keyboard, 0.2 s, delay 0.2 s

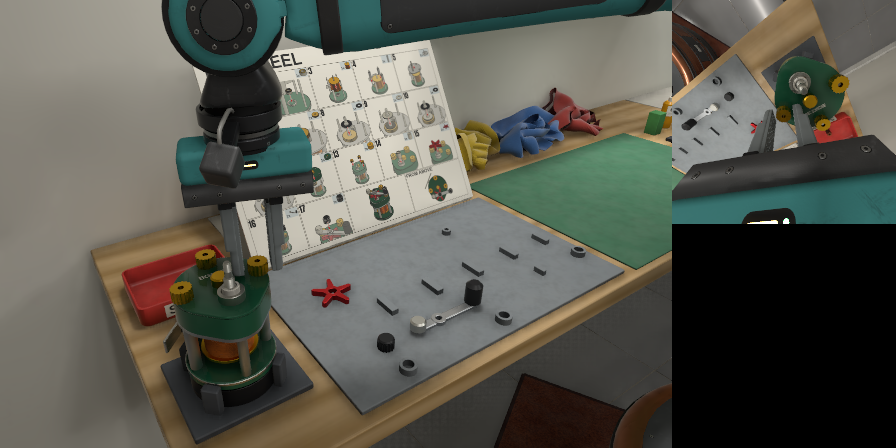R -82 272 418, 0 100 0, -97 0 -23, 26. Camera 409, -1 49 87, 100 2 0

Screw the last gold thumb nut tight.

> q23
